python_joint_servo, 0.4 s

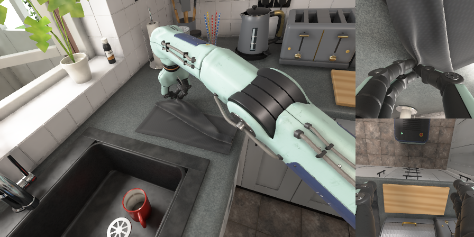R joints -45 41 -5 43 -66 140 -105, 528 65 1259, 0 0 -100, 0 100 0, 152, tips 0 -92 177, 15 90 178, -15 90 178. L joints 61 43 18 36 -38 78 -113, 518 897 969, 33 18 -93, -76 63 -15, 0, tips 0 12 178, 15 -8 179, -15 -6 179. Torso joints 449. Camera -76 560 1449, 64 38 -67, 40 -91 -13
right.servo_j([-0.782, 0.714, -0.079, 0.755, -1.160, 2.441, -1.840])
right.gripper.move(0.152)
right.move_thumb(0.000, -0.092, 0.177)
right.move_index(0.015, 0.090, 0.178)
right.move_middle(-0.015, 0.090, 0.178)
left.servo_j([1.066, 0.757, 0.312, 0.634, -0.664, 1.355, -1.980])
left.gripper.move(0.000)
left.move_thumb(0.000, 0.012, 0.178)
left.move_index(0.015, -0.008, 0.179)
left.move_middle(-0.015, -0.006, 0.179)
torso.move(0.449)

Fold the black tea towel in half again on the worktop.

right.servo_j([-0.783, 0.714, -0.080, 0.754, -1.162, 2.444, -1.843])
left.servo_j([1.096, 0.666, 0.242, 0.676, -0.670, 1.380, -1.794])
left.move_thumb(0.000, -0.001, 0.172)
left.move_index(0.015, 0.000, 0.175)
left.move_middle(-0.015, 0.005, 0.174)
